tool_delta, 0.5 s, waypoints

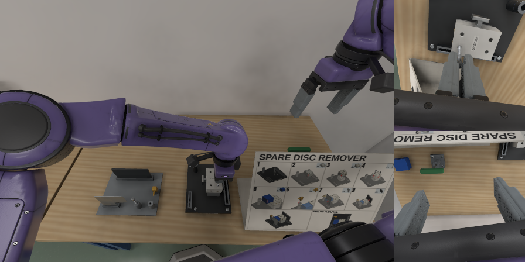R 297 275 310, 0 100 0, -99 0 -14, 94. L 74 508 236, 0 100 0, 2 0 100, 9. Base. Camera 658, 0 76 65, 100 0 0

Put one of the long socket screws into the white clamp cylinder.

L500500514500500500491 B500500500
